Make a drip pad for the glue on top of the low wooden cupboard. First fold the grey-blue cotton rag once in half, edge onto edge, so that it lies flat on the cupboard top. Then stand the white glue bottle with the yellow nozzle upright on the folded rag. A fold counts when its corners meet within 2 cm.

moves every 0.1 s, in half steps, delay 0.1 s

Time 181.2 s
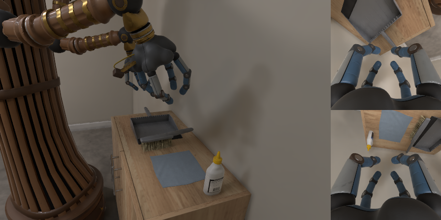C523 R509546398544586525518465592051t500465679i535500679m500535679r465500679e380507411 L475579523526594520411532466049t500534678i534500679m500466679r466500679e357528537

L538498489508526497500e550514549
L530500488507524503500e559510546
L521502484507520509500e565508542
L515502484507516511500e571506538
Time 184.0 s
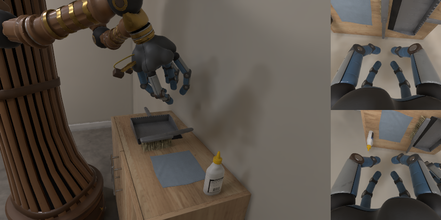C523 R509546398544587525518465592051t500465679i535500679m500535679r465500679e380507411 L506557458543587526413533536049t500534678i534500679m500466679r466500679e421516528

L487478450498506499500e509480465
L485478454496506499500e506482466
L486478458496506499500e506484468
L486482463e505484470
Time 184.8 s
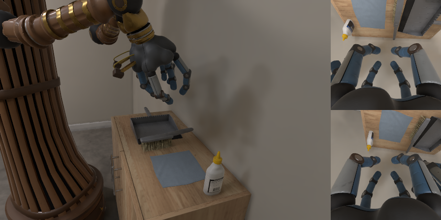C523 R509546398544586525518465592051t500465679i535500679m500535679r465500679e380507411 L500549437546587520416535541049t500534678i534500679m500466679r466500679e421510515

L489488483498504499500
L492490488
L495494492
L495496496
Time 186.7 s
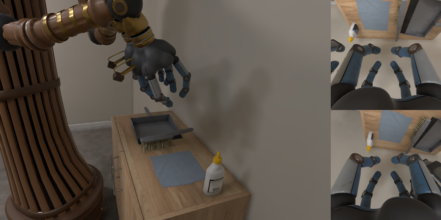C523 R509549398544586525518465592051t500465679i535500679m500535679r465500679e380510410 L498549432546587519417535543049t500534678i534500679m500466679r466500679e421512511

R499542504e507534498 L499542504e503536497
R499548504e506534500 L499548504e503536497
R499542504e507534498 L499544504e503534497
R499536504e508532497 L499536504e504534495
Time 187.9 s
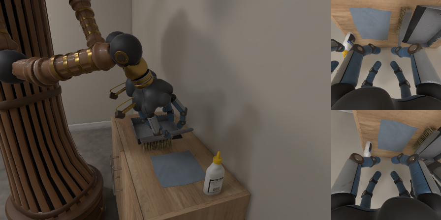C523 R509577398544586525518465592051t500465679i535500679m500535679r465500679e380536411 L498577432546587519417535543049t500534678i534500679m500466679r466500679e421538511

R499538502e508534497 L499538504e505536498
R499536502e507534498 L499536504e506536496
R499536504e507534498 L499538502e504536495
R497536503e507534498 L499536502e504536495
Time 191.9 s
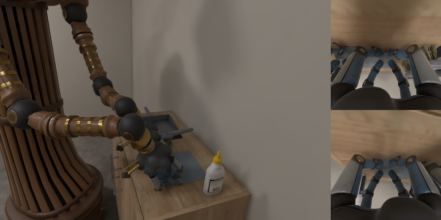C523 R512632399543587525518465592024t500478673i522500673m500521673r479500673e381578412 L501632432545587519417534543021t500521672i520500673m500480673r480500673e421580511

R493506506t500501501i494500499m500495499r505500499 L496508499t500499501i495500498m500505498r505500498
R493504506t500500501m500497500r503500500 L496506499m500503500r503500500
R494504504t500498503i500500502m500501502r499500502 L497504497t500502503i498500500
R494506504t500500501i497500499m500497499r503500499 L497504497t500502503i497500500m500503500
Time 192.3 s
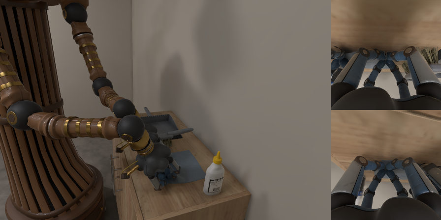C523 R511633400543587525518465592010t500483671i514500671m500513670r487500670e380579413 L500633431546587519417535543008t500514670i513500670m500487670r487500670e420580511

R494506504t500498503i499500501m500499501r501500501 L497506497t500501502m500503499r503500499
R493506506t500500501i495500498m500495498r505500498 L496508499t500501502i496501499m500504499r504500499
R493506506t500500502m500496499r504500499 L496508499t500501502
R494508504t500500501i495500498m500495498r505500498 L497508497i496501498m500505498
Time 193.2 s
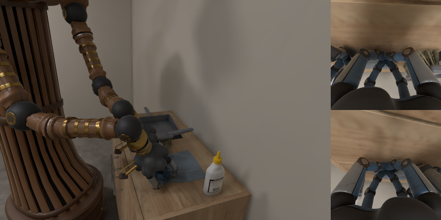C523 R509633400543587525518465592004t500488671i511500671m500511672r489500672e379580413 L500633429547587518417535543004t500512671i512498671m500488672r489500672e421579510

Rt500500501i495501497 Lt500500501r505500497
Rt500500501i494500497m500493497r507500497 Li493502497m500507496r506500497
hold
Rt500500501
Rt500501501i494501497m500492496r507500496
Ri493501497 Lt500499501
R498498506t500501500r508500496 L497506503
R498488506i493500496 L499504504
R500480504t500496501i500500499m500499499r500500499 L498502506i492502496m500508496r507500496
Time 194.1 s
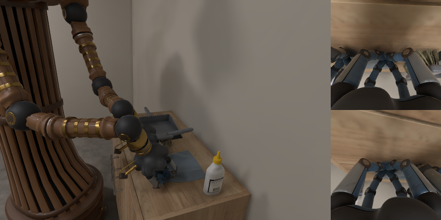C523 R509633400543587525518465592003t500489673i511500673m500511673r489500673e379580413 L499633429546587518417535543004t500511672i512498673m500488672r489500672e420579510

R503474503t500485504i514500503m500513503r486500503 L498500506t500499500
R505474504t500480505i523501506m500523506r477500506 L498498506
R507476505t500481505i522501506m500522506r478500506 L497494507i491502495
R507478505 L498492506t500498499m500508495r508500496
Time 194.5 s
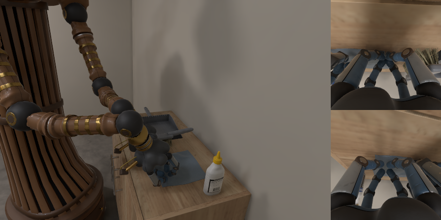C523 R510628401543587525518465592026t500475677i521500675m500520675r479500675e380579413 L499633429546587518417535543004t500512673i512498673m500488673r489500672e420579510

R507480505i506500501 L499492504t500501501i497502498m500503499r502500499
R503488503 Lt500504503i502502501m500498502r497500502
Rm500501500
Li500501501r499500501
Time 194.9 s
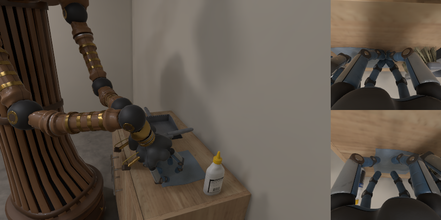C523 R511625401543587525518465592050t500465679i535500679m500534679r465500679e381578412 L499632430546587518417535543006t500514674i513499674m500488674r488500673e420580511

R499498502
Rt500498500i502500500m500503500r497500500 Lm500501500
R497502501500506500500t500497500i504500500m500504500r496500500 Lt500499500i499500500r501500500
R496510499500510500500
R496514499500508500500
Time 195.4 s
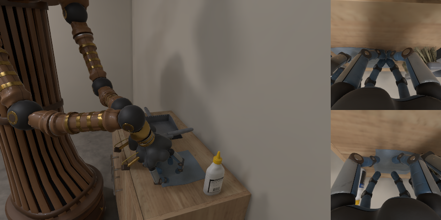C523 R511625401544587524521464591056t500463679i537500679m500537679r463500679e381578413 L499632430546587518417535543009t500516676i514500675m500487675r487500674e420580511

R498514499500506500500 Li498500499r501499500
R497518501498504499500 Lm500501499
R497518501 Lt500499500
R499510504t500499500
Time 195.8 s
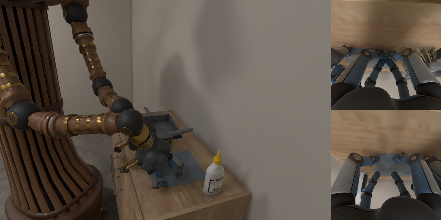C523 R511629400545587522524465590056t500463679i539500679m500539679r461500679e380580414 L499632430546587518417535543008t500515676i513500675m500487675r488500675e420580511

R499508504 Lr501500500
Rt500496501 Lm500502500
Ri501498501
Rt500495502 L499498502
Rt500499502i499498501m500497500r503500500 Lt500499500i498500499r502500499
R496510505t500500501i497499499m500495498r505500498
R493514506t500506498i489499496m500487495r513500495
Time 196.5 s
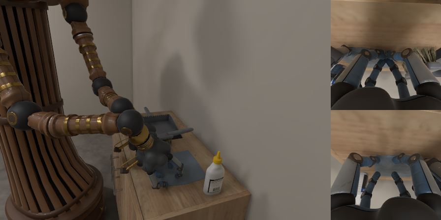C523 R511629400545587521524465591055t500464678i537501678m500538679r462500679e380580414 L499632430546587518417535543007t500515676i513500675m500488675r488500675e420580510

R493516508t500511495i482499492m500480491r520500491 Li497500499m500502499
R493514508t500510496i483499493m500481492r518500492
R495510507r512500495
R493506506t500503500i494500498m500494498 Lt500497499i495501498m500504498r504500498
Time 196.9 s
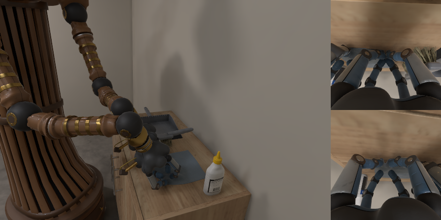C523 R510632400545587521524465591024t500476673i521500672m500520672r480500672e378581414 L499632430546587518417535543007t500514676i513499675m500488675r488500675e420580511

R493506506i496500500m500497500r503500500 Lt500496498i493501497m500506497r506500497
R493506506t500501501i497500500r503500500 Lt500494497i491501495m500508495r508499495
R493506506t500500501i497500500m500497500 Lt500493496i489501494m500510494r510499495
R492506505t500500502m500497500r503500500 Lt500492495i487501492m500512493r511499493
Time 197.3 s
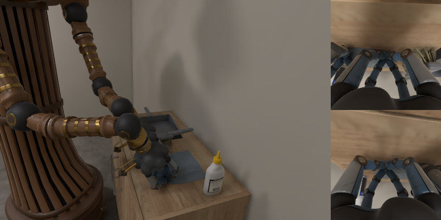C523 R509632401545587522524465590013t500482671i515500671m500514670r485500670e378581415 L499632430547587518417536543005t500514676i513499675m500489675r489501674e420580511

R491506507t500500502i497500500m500497500r503500500 Lt500491495r512499493
R491506507t500500502i497500499m500497499r503500500 Li487501492
R493506508t500500502i496500499m500496499r504500499
R493508508 Lm499512493
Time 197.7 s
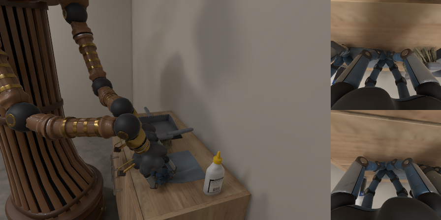C523 R508633401545587522524465590007t500485671i513501671m500512671r488500671e377582415 L499632430547587518417536544004t500513676i512499675m501489674r491501674e420580511

Rt500500501i495499498m500495498r504500498
Rt500500501r505500498
Rm500495498
Rt500500501i495499498
Ri494499498m500494498
Rt500501501m500494497
Rr505500498
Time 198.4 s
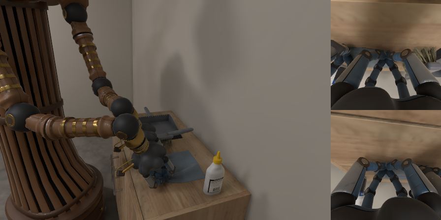C523 R507633401545587522524465590004t500488672i513502672m500511672r489500671e376582415 L499632430547587518417536543004t500513676i512499675m500490674r491501674e420580511

Ri493499497
R497508507t500501500m500493496r506500497
hold
Rt500502500i492498496r506500497
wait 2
Rm500492496r507500497
hold
Rr507500496
Rt500502500i491498496
Rr507500496
R499502508m500491495 L499494502t500493496i488501493m500510494r510499494
R500494506t500503499i491498495r508500496 L496488500t500497498i494501497m500504497r504499498
R499486504i490498495m500490495 L486488497t500499500i497501499m500501500r501499500
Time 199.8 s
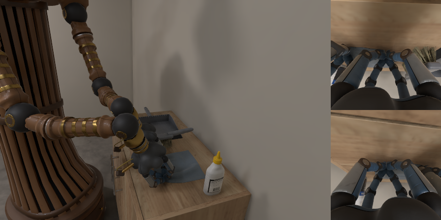C523 R507632401545587522524465591004t500488673i512502674m500511673r490500673e376582415 L499631430547587518417536543003t500513676i512499675m500490674r491501674e420580511

R496482499t500505498 L475490493t500498499i495501498m500503499r503499499
R481482493r509501495 L464490486t500495498i493501496m500506497r505499497
R466486487i489499494 L457492484t500493496i490501494m500509495r508499495
R458490482t500506497m500490494 L456494486t500492496i488501493m500511494r510499494
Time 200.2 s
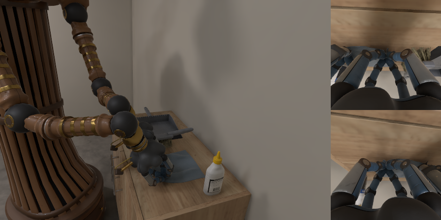C523 R506630400545586522523464590004t500487674i513501674m500511674r490499673e375583415 L495629428546587518417535543006t500514677i513499676m500489675r490501675e419580510

R457492479 L457494484t500491495i486501492m500513492r512499493
R457490477m500489494 L459492484t500490495i485501492m500513492r512499493
R455488478r510501494 L464490488
R460486482i488498493 L468492490t500494496i490501494m500509495r508499495
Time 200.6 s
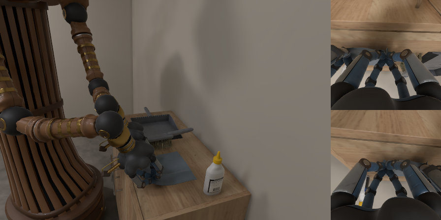C523 R496628394545586522524465590004t500488674i512502675m500511674r490499673e368587416 L486628424546587518417535543004t500513676i512499676m500489675r491501675e416581508

R467488485 L473492492t500498499i495501498m500503499r502499499
R482492491 L484494496
L494496500i495501498
hold
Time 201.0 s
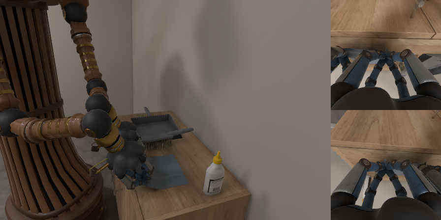C523 R489626391545587522524465590004t500487674i512501675m500511674r490499673e364589416 L480626422547587518417536543006t500514677i513499677m500488676r490501675e414581507

Lt500496498
hold
Lm500505498
R497498501
hold
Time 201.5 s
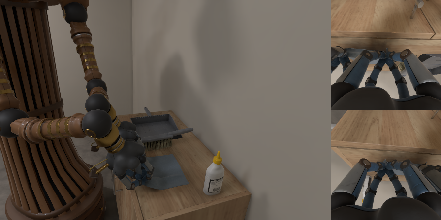C523 R489626391545587522524465590004t500487674i512501675m500511674r490499673e364589416 L480626422546587518417535543006t500514677i513499677m500488676r489500675e414581507

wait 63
Lr504500498
hold
hold
hold
hold
hold
hold
hold
hold
R511486506500502500500 L510488508
R522476510500504500500 L521476512
R533466515500504500500 L533466515500502500500
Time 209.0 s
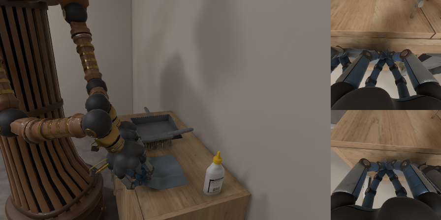C523 R490625391545587522525465590004t500487675i513501675m500511674r490499673e365588416 L481625422546587518417535543005t500514677i513499677m500489677r489501676e414581507

R542460518500506500500 L542462518
R548462520500508500500 L549464523500502500500
R550472519498508499500 L551472524500502500500
R550492519498506499500 L550492521500502500500
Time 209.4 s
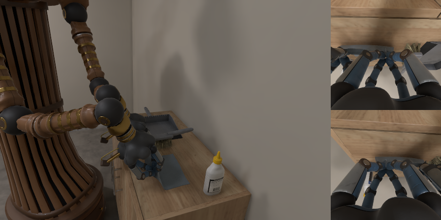C523 R499618394546587520529464589004t500487675i513501675m500511674r490499673e372584414 L490618426547587518418535544005t500514677i513499677m500489677r489501676e419579508

R547510518500506500500 L546512520
R539524517501506498500 L538526519501502498500t500495497i492501496m500507496r506499497
R527534513499504497500 L527536514t500493497i490501495m500509495r508499496
R518536509 L517538511500502500500t500492495i488501493m500511493r510499494
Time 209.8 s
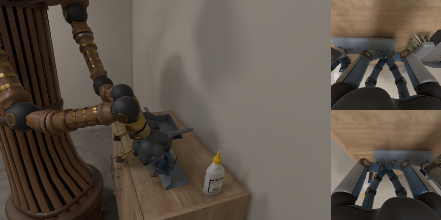C523 R510620398546587518533464587004t500487675i513501675m500511674r490499673e379580414 L501620430547587517418535546005t500514677i513499677m500489677r490501676e422578510

R512534507 L512536507t500491495i486501492m500513492r512499493
R507530505 L509532505t500489494i484502490m500515491r514499492
R505526504 L504526506t500489494i483502490m500516491r514499492
R500514504 L500514504
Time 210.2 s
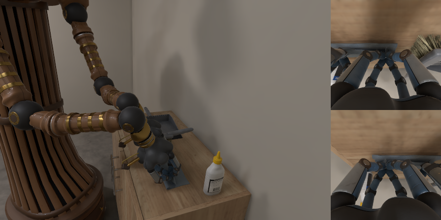C523 R513628399547587517534464587004t500487675i513501675m500511674r490499673e380580415 L504628431547587517418535546004t500513677i512498677m500489676r491501675e422578511

Lm500516490
L497498503t500491495i486502492m500513492r511499493
Lt500495497i492502496m500507496r506499497
Lt500496498i494502497m500505497r504499498
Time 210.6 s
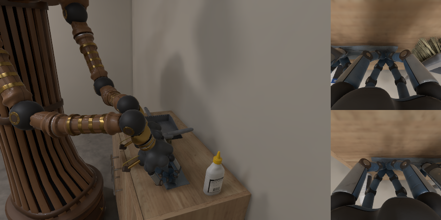C523 R514630399547587517533465587004t500487675i513501675m500511674r490499673e380580415 L505630431547587517419535546003t500513677i512498677m500489676r491501676e422579511

hold
R499498502t500505498i490499494m500491495r508501496 Lt500497498i495502497m500504497r502499498
Rt500498500i499499498m500500499r499501500 Lt500503499i502502499m500497499r496499500
Rt500491503i508499503m500510503r489501504 Lt500509501i509502501m500490502r488500502
Rt500488504i512498504m500514504r486500505 Lt500511501i511501502m500488502r486500503
Rt500490504i511499504 Li511500502
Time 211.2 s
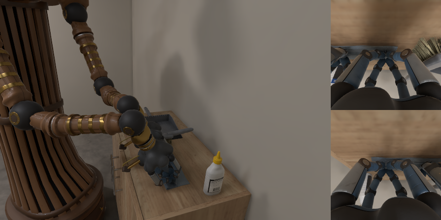C523 R514630399547587517534465587009t500485675i514501675m500513675r488500674e380580415 L504630431547587517419535546011t500516677i515500677m500486677r487500676e422579511

Rt500495502 Li506500501
Rr497500501
Ri501500500 Lt500501501
hold
Lt500501501
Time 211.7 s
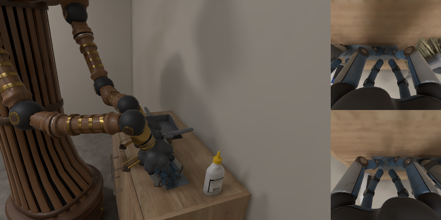C523 R514630399547587517533465587029t500476678i524500678m500525679r476500679e380580415 L504630431547587517419535546028t500524679i525500679m500476679r475500679e422579511

Rt500498501
Lt500502501
R499494502 L499494502
R501484503t500497501 L501484503
R501474503 L503474503
R499470502t500501500 L501470503t500499500
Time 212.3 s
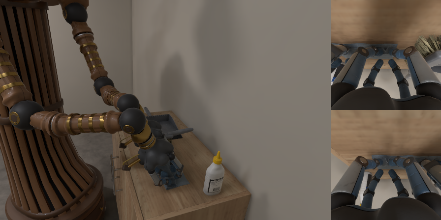C523 R514628399547587517534465587031t500474679i525500678m500525679r476500679e380580415 L505628431547587517419535547030t500526679i525500679m500476679r475500679e422579511

R487476499 L489476500
R474486494 L476486495t500499499
R471494493t500506499i495500500m500495500r506500500 L469494492t500494499i495500500m500505500r506500500
R472496494i490500501m500490501r510500500 L471496493i489500500m500510500r511500500
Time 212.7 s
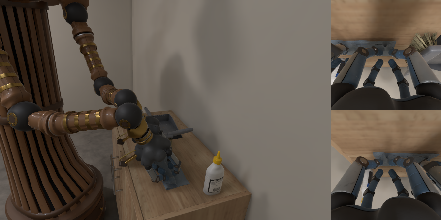C523 R510624398547587517534465587030t500476679i525500678m500525679r476500679e379581415 L502624430547587517419535547029t500524679i525500679m500476679r475500679e422579511

R480498497t500506500m500490501r506500500 L482498497t500495500m500507500r505500500
Rt500504501i494500500m500494500r506500500 L493500502t500496501i494500500m500505500r506500500
Rt500504500i496500499m500496499 Lt500496500i497500499m500503499r503500499
Rt500502499i495500498m500495498r505500498 Lt500499499i498500499m500502499
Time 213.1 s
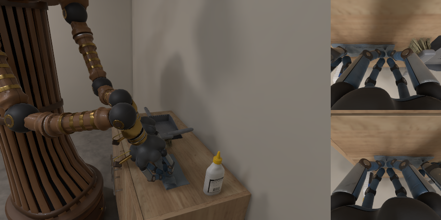C523 R507624397547587517534465587014t500482679i516500679m500516680r483500680e376583415 L498624429547587517419535546015t500518679i515500679m500484679r483500679e420580510

Rt500506497i490500495m500490495r510500495 Lt500496497i492500496m500508496r508500496
Rt500502500i499500500m499500500r501500500 Lt500498500i499500500m500501500r501500500
Ri502500501m500502501 Lt500497499i496500498m500504498r505500498
R497496501 L498496499t500493496i490500494m500510494r510500494
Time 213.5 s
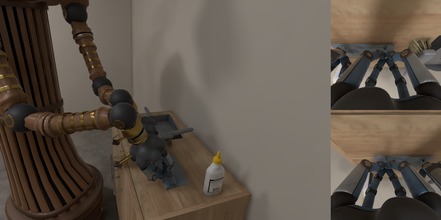C523 R507624397547587517534465587007t500486678i512500678m500513678r488500678e376583415 L498624429547587517419535546008t500515678i512500678m500487678r487500678e420579510

Lt500488493i483500489m500517490r517500489
R499496502 Lt500493497i489500494m500511494r511500494
Lt500500501i499500500m500501500r501499500
hold
R499500504 L499500504t500503501i504500502m499496502r496500502
R500510504 L497510501t500501501m499498502
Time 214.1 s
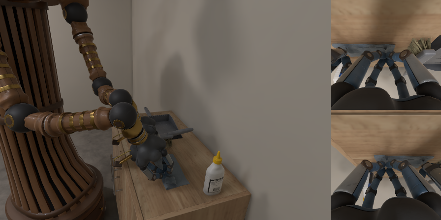C523 R507623397547587517534465587009t500486679i514500679m500514679r486500679e376582415 L498624429547587517419535546006t500513678i511500677m500488677r489500677e420579510

R500520504 L497522501
R502524505 L498528499
R504524506 L498528499m501500500
R510518508 L504520501
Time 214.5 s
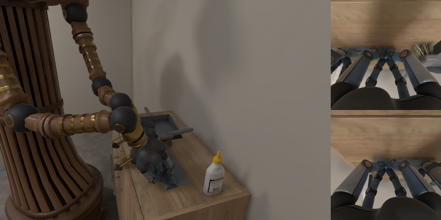C523 R508628397547587517533464587009t500486679i514500679m500514679r486500679e376583415 L498628429546587517418535546009t500515679i514501679m499486679r486500679e420580510

R515508510 L509510505
R517500511 L515502506
R518498509500502500500 L519500507501500496500
R520498510501502496500 L519500507503500493500i500499500
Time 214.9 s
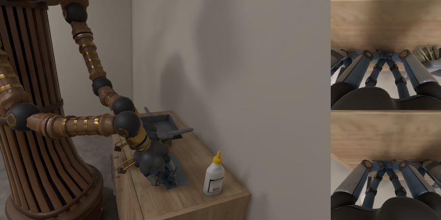C523 R511630398547586518533464587009t500486679i514500679m500514679r486500679e378582415 L500631429546587516418535546008t500514678i514500679m500486679r486500679e420579510

R522498510500502494500 L521500508504500491500
R522498510500502494500 L522500509504500491500
R524496511501502492500 L524498509504500491500
R522496509501502492500 L525498512505498491500i501500501
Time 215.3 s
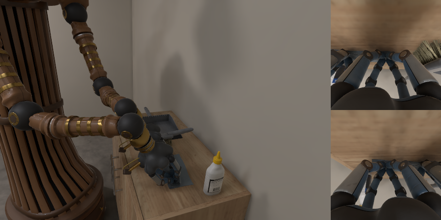C523 R516631400551584520531461587009t500486679i514500679m500514679r486500679e380580415 L505631430550585517420538546008t500513678i514500678m500486679r486500679e421579511

R521496508501500492500 L524498509505498491500t500502501
R518494509501500492500 L522496509504498491500
R514496508502500490500 L518496509504496491500i500501500
R512496507502500490500 L516498508506496489500
